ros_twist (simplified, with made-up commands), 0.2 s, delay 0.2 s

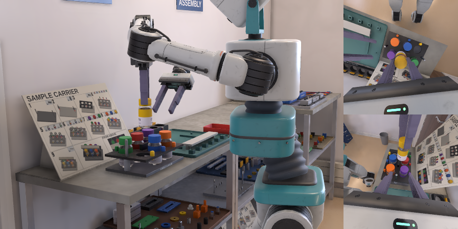R 420 -175 176, 19 71 -67, 97 -25 0, 58. L 448 -51 227, 0 0 -100, -22 97 0, 42. Base. Camera -61 1422 446, 27 -95 -17, -96 -27 -2

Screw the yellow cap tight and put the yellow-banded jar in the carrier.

right_twist: {linear: {x: -0.053, y: -0.109, z: -0.058}, angular: {x: -0.42, y: 0.13, z: -0.01}}
right_gripper: {position: 0.058}
left_twist: {linear: {x: -0.016, y: 0.071, z: -0.002}, angular: {x: 0.00, y: 0.01, z: 2.09}}
left_gripper: {position: 0.032}
cmd_vel: {linear: {x: 0.000, y: 0.000}, angular: {z: 0.00}}
